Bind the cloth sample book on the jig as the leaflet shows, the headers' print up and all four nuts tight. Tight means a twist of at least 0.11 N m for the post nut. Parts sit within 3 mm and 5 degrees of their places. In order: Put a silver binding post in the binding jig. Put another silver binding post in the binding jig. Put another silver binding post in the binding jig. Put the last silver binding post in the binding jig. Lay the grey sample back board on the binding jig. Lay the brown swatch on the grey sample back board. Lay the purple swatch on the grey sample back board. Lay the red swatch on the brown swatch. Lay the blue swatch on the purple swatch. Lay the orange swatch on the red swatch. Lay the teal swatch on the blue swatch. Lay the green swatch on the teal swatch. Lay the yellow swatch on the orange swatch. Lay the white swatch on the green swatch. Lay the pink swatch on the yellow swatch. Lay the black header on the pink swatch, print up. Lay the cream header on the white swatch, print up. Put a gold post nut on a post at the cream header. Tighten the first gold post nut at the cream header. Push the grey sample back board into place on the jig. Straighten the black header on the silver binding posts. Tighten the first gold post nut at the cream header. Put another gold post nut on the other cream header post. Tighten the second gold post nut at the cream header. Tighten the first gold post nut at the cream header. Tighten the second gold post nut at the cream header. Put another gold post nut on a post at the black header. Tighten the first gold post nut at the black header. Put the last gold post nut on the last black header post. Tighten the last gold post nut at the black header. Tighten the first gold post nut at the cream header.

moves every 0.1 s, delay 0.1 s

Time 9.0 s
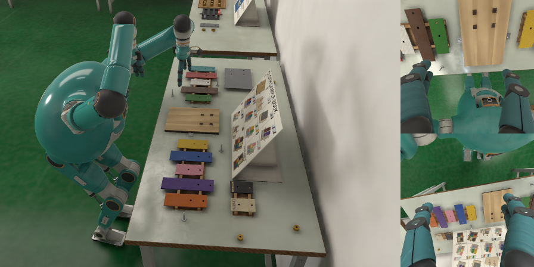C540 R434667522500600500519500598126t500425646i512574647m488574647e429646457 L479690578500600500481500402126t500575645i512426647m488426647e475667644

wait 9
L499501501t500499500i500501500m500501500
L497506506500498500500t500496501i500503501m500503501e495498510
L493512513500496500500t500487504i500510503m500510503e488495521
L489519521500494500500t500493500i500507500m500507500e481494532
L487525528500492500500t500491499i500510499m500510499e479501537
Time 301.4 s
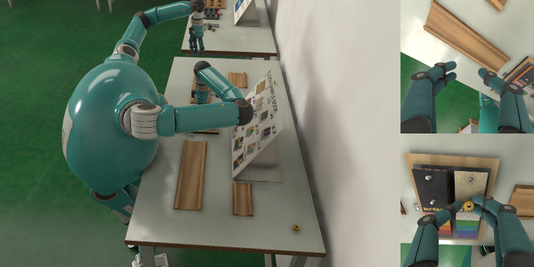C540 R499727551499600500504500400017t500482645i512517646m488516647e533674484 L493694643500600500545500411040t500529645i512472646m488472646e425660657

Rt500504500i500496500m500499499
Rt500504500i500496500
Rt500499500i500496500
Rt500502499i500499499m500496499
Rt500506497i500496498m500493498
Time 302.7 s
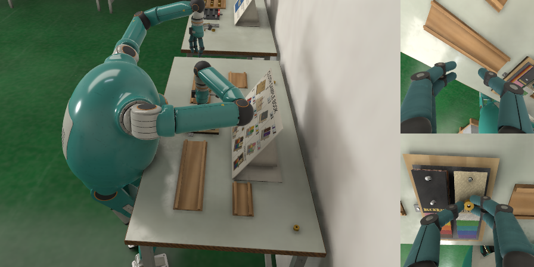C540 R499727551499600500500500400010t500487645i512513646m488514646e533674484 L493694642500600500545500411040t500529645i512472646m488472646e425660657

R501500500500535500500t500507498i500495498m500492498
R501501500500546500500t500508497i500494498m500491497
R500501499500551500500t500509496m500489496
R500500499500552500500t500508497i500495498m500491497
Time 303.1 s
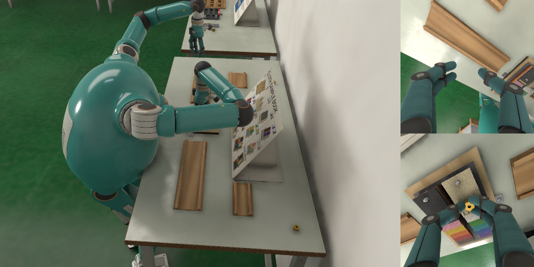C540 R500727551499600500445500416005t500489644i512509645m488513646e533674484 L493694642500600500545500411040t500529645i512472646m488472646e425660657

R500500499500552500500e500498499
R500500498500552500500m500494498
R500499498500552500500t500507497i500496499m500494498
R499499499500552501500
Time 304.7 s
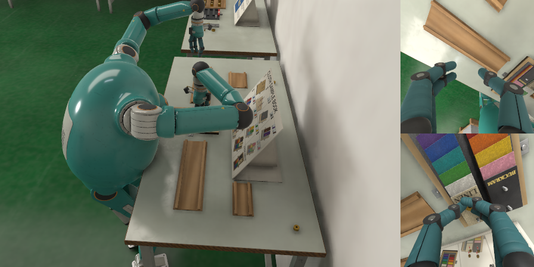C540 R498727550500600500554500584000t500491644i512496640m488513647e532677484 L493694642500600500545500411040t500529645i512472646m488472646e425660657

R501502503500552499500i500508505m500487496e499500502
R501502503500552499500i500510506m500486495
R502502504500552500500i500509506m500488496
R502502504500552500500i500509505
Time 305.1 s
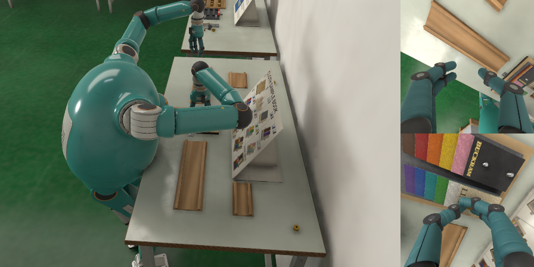C540 R498727550501600499598499521000t500491644i512494639m488513648e532677485 L493694642500600500545500411040t500529645i512472646m488472646e425660657

R503502503500552500500m500487495
R503502503500551500500
R504502503500542500500t500509497
R505502503500530499500
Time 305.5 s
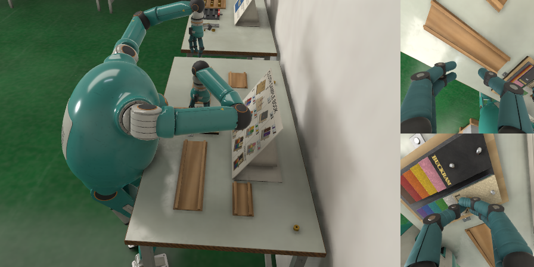C540 R497727551499600499586500449000t500491644i512494638m488512647e532679485 L493694642500600500545500411040t500529645i512472646m488472646e425660657

R505502502500516499500
R505502501500506499500
Ri500507505
hold
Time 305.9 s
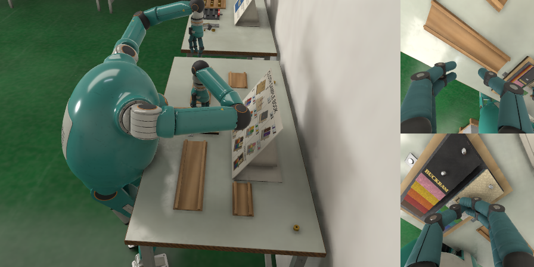C540 R497727551500600500573500432000t500493644i512495639m488503644e531680486 L493694643500600500545500411040t500529645i512472646m488472646e425660657

hold
R506500500
R506497500t500508496m500497499
R506493499t500503498i500511505m500502500
R506491499t500493500i500519506m500511502
R504494499t500485502i500523506m500516502
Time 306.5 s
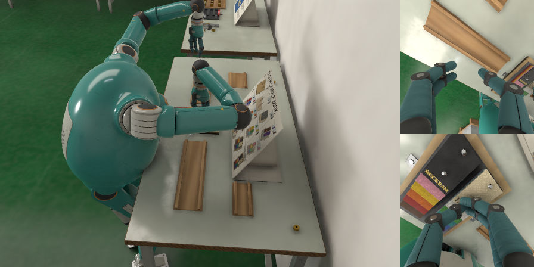C540 R498725551500600500573500432000t500493644i512496641m488504644e532679486 L493694643500600500545500411040t500529645i512472646m488472646e425660657

Rt500485502i500525506m500516502
Ri500527506m500516502
Ri500529506m500516502
Ri500530506m500516502
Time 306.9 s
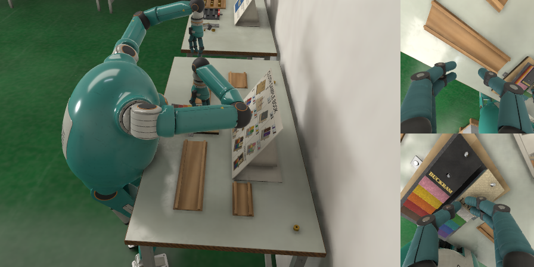C540 R497724552499600500573501432012t500479645i512505642m488513645e532678486 L493694643500600500545500411040t500529645i512472646m488472646e425660657

Ri500532506m500515503
Ri500533506m500513503
Ri500535506m500513503
Ri500537506m500512503
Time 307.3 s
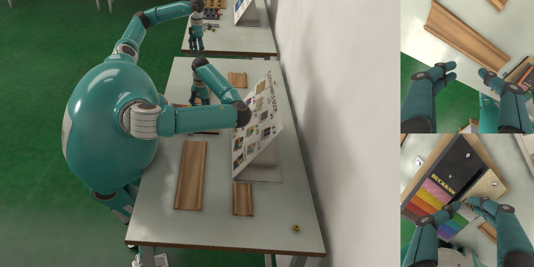C540 R497723553499600500573501432019t500478645i512510642m488520645e532678487 L493694643500600500545500411040t500529645i512472646m488472646e425660657

Ri500538506m500512503
Ri500540506m500511504
Ri500542506
Ri500543505
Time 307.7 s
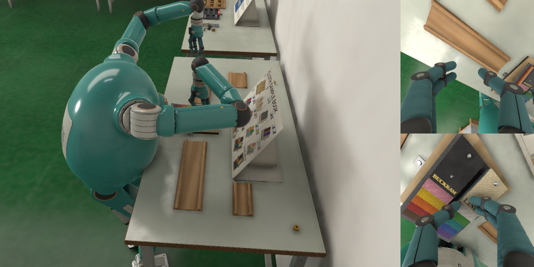C540 R497723553499600501573501432021t500478645i512512643m488522646e531678487 L493694643500600500545500411040t500529645i512472646m488472646e425660657

R508504495i500545505
R507504496i500546504m500509503
R507505496i500547503m500508502e501497498
R507505496i500548502m500506501
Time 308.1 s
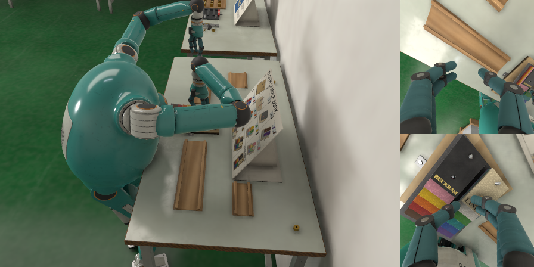C540 R496723553499600500573501432024t500478645i512515645m488525648e531678488 L493694643500600500545500411040t500529645i512472646m488472646e425660657

R507505497i500548502m500504501
R507505497m500502501
R507505497i500547501m500500501
R507506497m500498500
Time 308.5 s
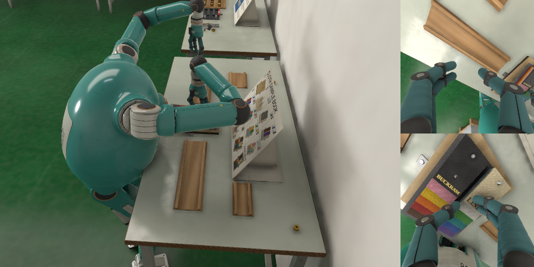C540 R495723554499600500573501432028t500478645i512518645m488528648e531677489 L493694643500600500545500411040t500529645i512472646m488472646e425660657

R507506498m500496499
R507505499m500494499
R507505498m500492498
Rm500490498
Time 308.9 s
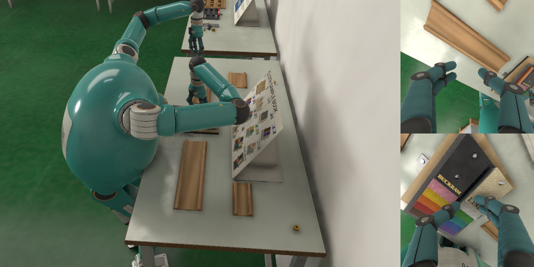C540 R494723554499600500573500432030t500478645i512521646m488530649e531677490 L493694643500600500545500411040t500529645i512472646m488472646e425660657

Rm500488497
Ri500543501m500487497
Rm500485496
Rm500484496
Rm500483495
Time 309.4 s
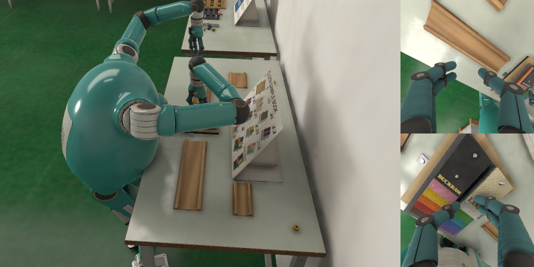C540 R494724554499600500573500432029t500478645i512521646m488528648e531677490 L493694643500600500545500411040t500529645i512472646m488472646e425660657

Ri500541501m500486496
Ri500490500m500497499
Ri500467499m500502501
Ri500465499m500505502
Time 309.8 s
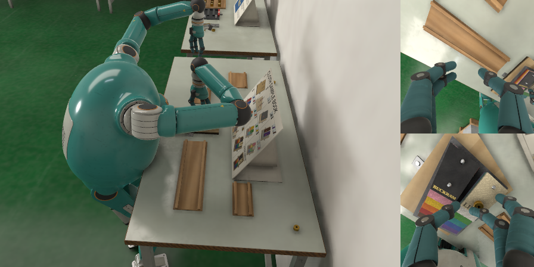C540 R496724553500600499573500432038t500478645i512557648m488510643e531677489 L494694642500600500545500410040t500529645i512472646m488472646e425660657

Ri500478497m500507502
Rm500508503
Ri500495499m500510503
Ri500498500m500512504
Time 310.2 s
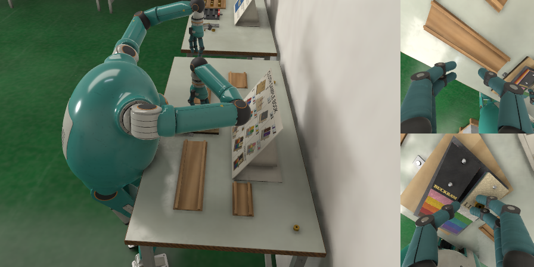C540 R496724554500600499573500432022t500478645i512523647m488512643e531677489 L493694643500600500545500411040t500529645i512472646m488472646e425660657

R501501500m500513504
Rm500514504
Rm500514504
Rm500515504
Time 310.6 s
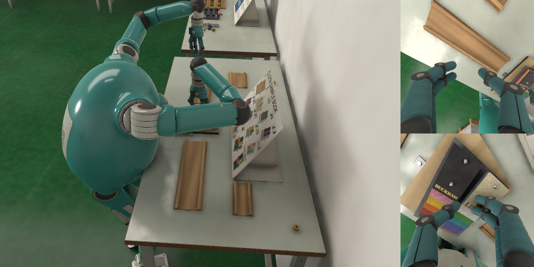C540 R496724554500600500573500432023t500478645i512521647m488515644e531677489 L493694643500600500545500411040t500529645i512472646m488472646e425660657

Rm500516504
Rm500517504
Rm500517504
Rm500517504
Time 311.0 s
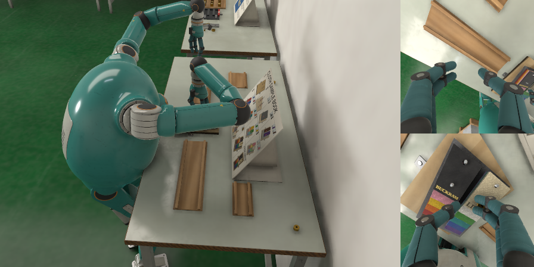C540 R496724554500600500573500432024t500478645i512521647m488518645e531677489 L493694643500600500545500411040t500529645i512472646m488472646e425660657

hold
Rm500517504
R503501499m500517504
R503498499m500518504
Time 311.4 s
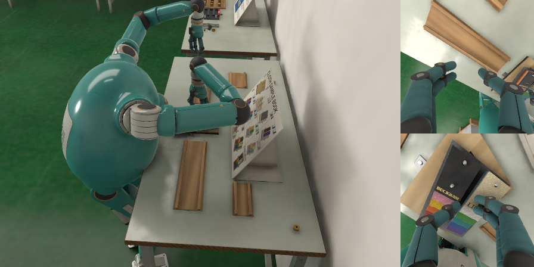C540 R495724554500600499573500432024t500478645i512521647m488519645e531677489 L493694643500600500545500411040t500529645i512472646m488472646e425660657

R503496499
R502495499m500516503e501491498
R502492500m500510502e502483498
R501486500m500496500e501481499
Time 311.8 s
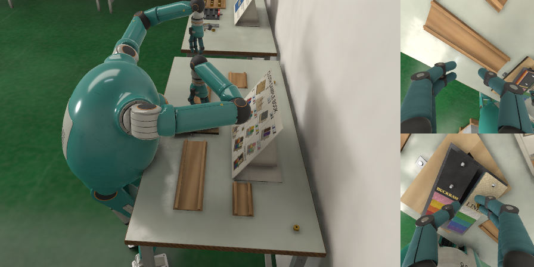C540 R496722553500600499573499432032t500478645i512521647m488533649e531675489 L493694642500600500545500411040t500529645i512472646m488472646e425660657

R500484500m500488498e500485500
R500483500m500486497e500483500
R500489500e500486499
R500495500
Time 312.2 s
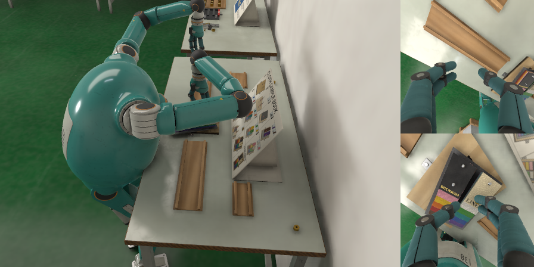C540 R496715554500600499573499432028t500478645i512521647m488526648e531667489 L493694643500600500545500411040t500529645i512472646m488472646e425660657

hold
hold
hold
R500500499500497500500
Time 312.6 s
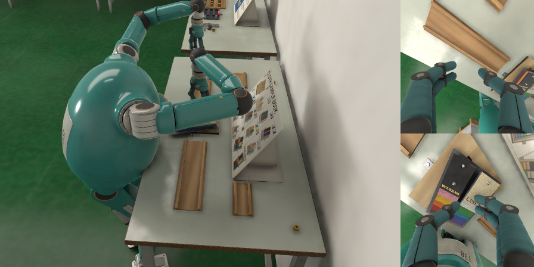C540 R496714554500600499573499432026t500478645i512521647m488522647e531665489 L493694643500600500545500411040t500529645i512472646m488472646e425660657

R498500496500479500500
R496501492500461500500t500501500i500499500m500499500
R495501489500453500500t500501500
R495501489500451500500t500500501
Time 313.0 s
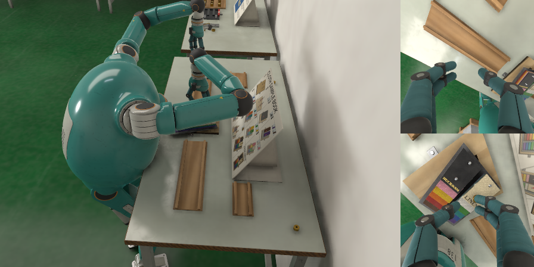C540 R495714552500600500590499457026t500478645i512521647m488522647e532666488 L493694643500600500545500411040t500529645i512472646m488472646e425660657

R495501489499451500500t500499500
R495502489499451500500t500501500m500499500
R495502488500451500500t500501500
R496502488500452500500e502494491
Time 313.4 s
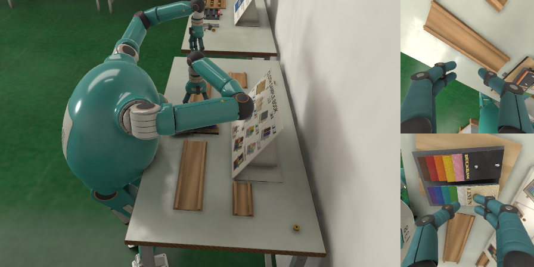C540 R493715547501600499595499530025t500478646i512520647m488521647e532668485 L493694643500600500545500411040t500529645i512472646m488472646e425660657

R496502489500452500500e502488490
R496502489499451500500i500499500m500499500e502495492
R495502489499451501500e502503493
R495503489500452501500
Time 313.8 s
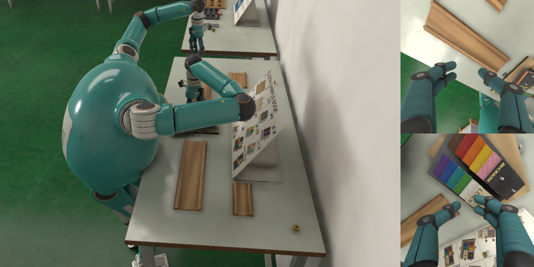C540 R491716542501600500550499587023t500479646i512520647m488520647e533666481 L493694643500600500545500411040t500529645i512472646m488472646e425660657

R496503489500452500500
R496503489500451500500t500501500i500499500
R496503490500451500500
R496504490500451500500
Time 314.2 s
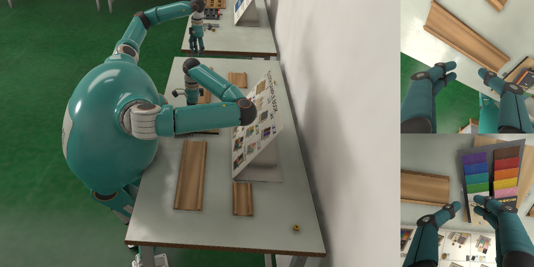C540 R489717537501600501478499598023t500480646i512519647m488519647e534669478 L493694642500600500545500411040t500529645i512472646m488472646e425660657

R496504490500451500500
R496504490500452500500m500499500
R496504489500452500500
R496504489499451500500
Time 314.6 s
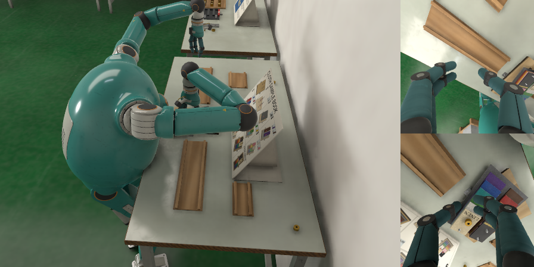C540 R487719533500600501418499557021t500480646i512519647m488519647e534672475 L493694643500600500545500411040t500529645i512472646m488472646e425660657

R496504490500451499500
R496504491500455500500
R498502494500472500500
hold
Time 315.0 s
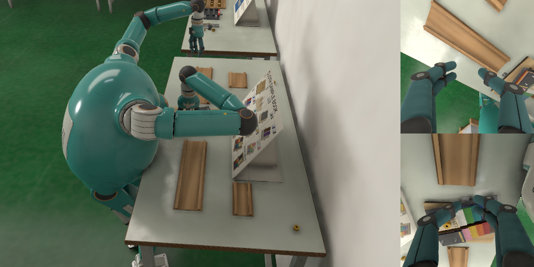C540 R485720528499600501401500489021t500480646i512519647m488518647e534675472 L493694643500600500545500411040t500529645i512472646m488472646e425660657

R500500500
hold
R500501500
R500504500
R500509500
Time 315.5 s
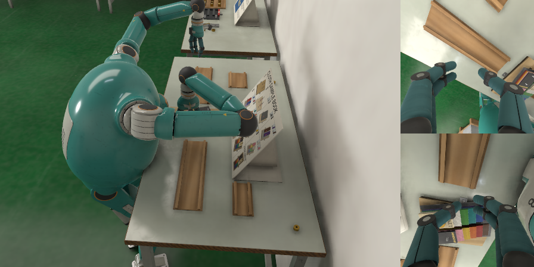C540 R485721527500600501402500480021t500480646i512519647m488518647e534676472 L493694643500600500545500411040t500529645i512472646m488472646e425660657

R500514500
R500518501
R500519501
R501518500
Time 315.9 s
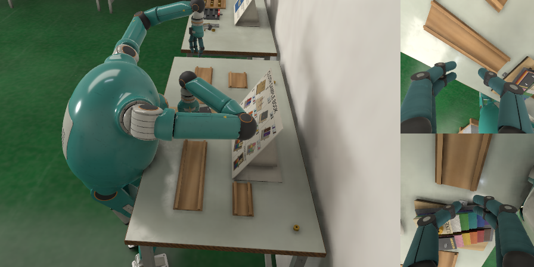C540 R485727528499600501402500480021t500480646i512519647m488518647e534680471 L493694643500600500545500411040t500529645i512472646m488472646e425660657

R500515500
R500511500
R500506500
hold
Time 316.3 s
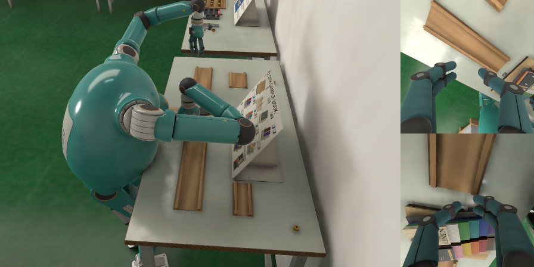C540 R486733528499600501402500480021t500480646i512519647m488518647e534684470 L493694642500600500545500411040t500529645i512472646m488472646e425660657

hold
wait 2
R500501502
R499501503
R499501503
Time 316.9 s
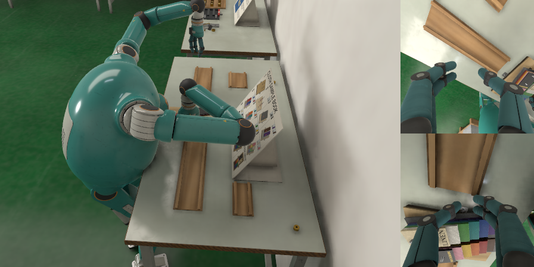C540 R486734528500600501402500480021t500480646i512519647m488518647e533685470 L493694643500600500545500411040t500529645i512472646m488472646e425660657

R500501503
R499501504
R499500504
R499500503500501500500
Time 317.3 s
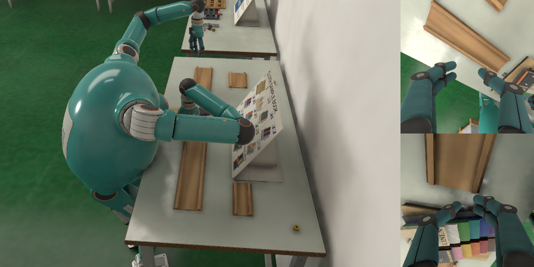C540 R485734529499600501402500480021t500480646i512519647m488518647e533685472 L493694643500600500545500411040t500529645i512472646m488472646e425660657

R498500503500502500500
R498500503500503500500
R498500503500503500500
R498500503500503500500
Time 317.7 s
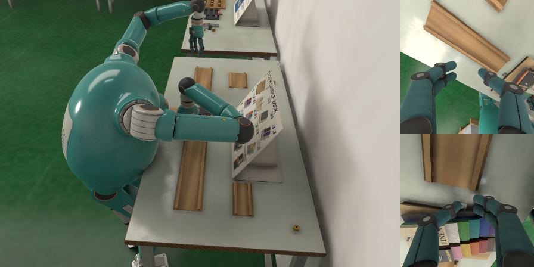C540 R484734531499600501401500483021t500480646i512519647m488519647e533685474 L493694642500600500545500411040t500529645i512472646m488472646e425660657

R498500502500503500500
R498500502500502500500
R498500503500503500500
R498500504500503500500
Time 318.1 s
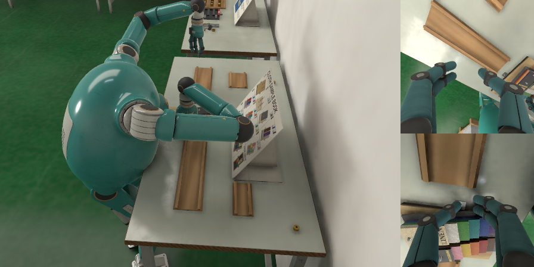C540 R483734532499600501401500487021t500480646i512519647m488519647e533685475 L493694642500600500545500411040t500529645i512472646m488472646e425660657

R498500503500503500500
R498500503500503500500
R498500503500502500500
R498500503500503500500m500499499
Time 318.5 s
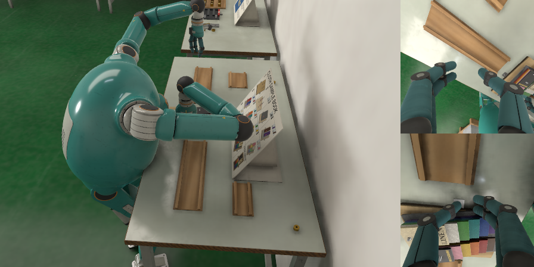C540 R483734533499600501400500491021t500480646i512519647m488519647e533686477 L493694642500600500545500411040t500529645i512472646m488472646e425660657

R499500503500503500500
R499500502500503500500
R498500502500503500500
R498500503500503500500
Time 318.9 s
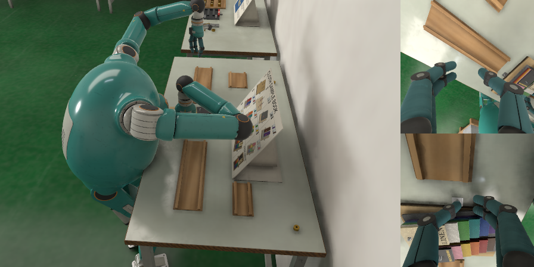C540 R482734534499600501400500496021t500480646i512519647m488518646e532686479 L493694642500600500545500411040t500529645i512472646m488472646e425660657

R499500503500503500500m500500501
R499501503500502500500
R499501504500502500500
R499501504500503500500
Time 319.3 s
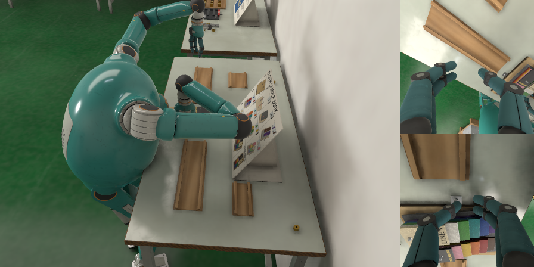C540 R481734535499600501400499499021t500480646i512519647m488518646e532686480 L493694642500600500545500411040t500529645i512472646m488472646e425660657

R499501503500503500500
R499501502
Rm500501501
hold
